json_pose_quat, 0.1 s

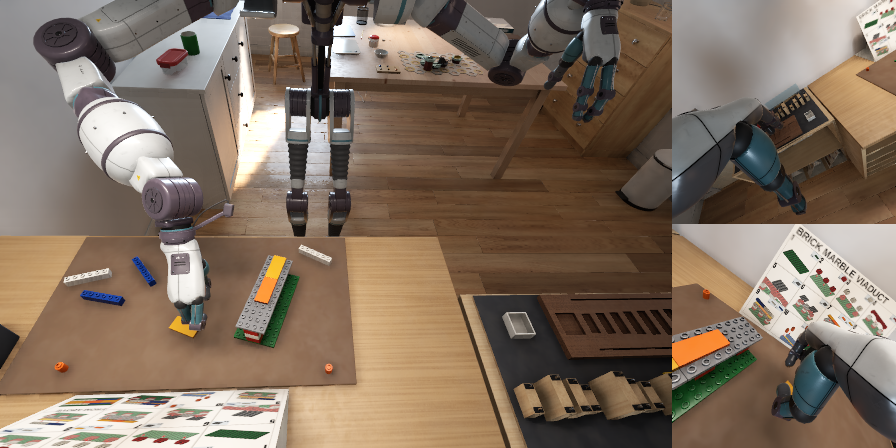R 788 -280 73, 6 1 -100, 100 7 6, 19, tips 24 31 133, 25 86 135, 9 54 93. L 454 544 413, 0 0 -100, -100 0 0, 119, tips 21 13 152, 30 -130 154, 6 -130 154. Base. Camera 1140 -51 748, -66 9 -74, 6 100 6
{"right": {"position": [0.788, -0.280, 0.073], "rotation": [0.016, 0.681, 0.731, 0.024], "gripper": 0.019, "thumb": [0.024, 0.031, 0.133], "index": [0.025, 0.086, 0.135], "middle": [0.009, 0.054, 0.093]}, "left": {"position": [0.454, 0.544, 0.413], "rotation": [0.000, -0.707, 0.707, -0.001], "gripper": 0.119, "thumb": [0.021, 0.013, 0.152], "index": [0.030, -0.130, 0.154], "middle": [0.006, -0.130, 0.154]}, "base": [0.000, 0.000, 0.000]}

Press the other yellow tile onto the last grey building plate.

{"right": {"position": [0.795, -0.308, 0.056], "rotation": [0.025, 0.768, 0.640, 0.020], "thumb": [0.024, 0.030, 0.134]}, "left": {"position": [0.455, 0.544, 0.412]}}
